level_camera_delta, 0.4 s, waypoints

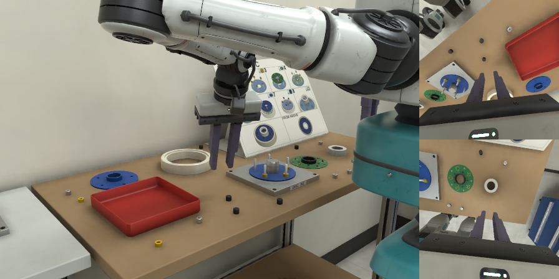R 446 264 1105, 0 100 0, 77 0 63, 22. L 26 307 851, -8 95 32, -96 1 -26, 27. Base. Camera 1236, 0 29 96, 100 0 0

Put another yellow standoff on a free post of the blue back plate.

R500500500 L414499366475500494500 B500500500
